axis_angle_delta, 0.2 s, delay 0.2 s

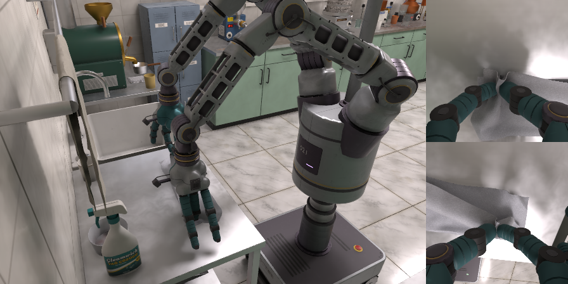R 712 -263 962, 0 -3 -100, 18 -98 3, 0, tips 0 -16 232, 37 124 232, 0 12 235, -37 124 232. L 763 75 891, 1 3 -100, -3 -100 -3, 0, tips 0 18 232, 37 -150 219, 0 -10 235, -37 -154 215. Camera 1034 856 1695, -36 -78 -52, -91 42 0

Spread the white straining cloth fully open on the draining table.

right position: 0.0 0.0 0.0; thumb: 0.0 1.0 -0.4; index: 0.0 0.0 0.0; middle: 0.0 -1.7 -0.7
left position: 0.0 -0.4 -0.3; rotation: 0.96 0.22 0.19 0.4; thumb: 0.0 -1.2 -0.4; index: 0.0 0.6 0.5; middle: 0.0 1.7 -0.7; ring: 0.0 1.8 1.2
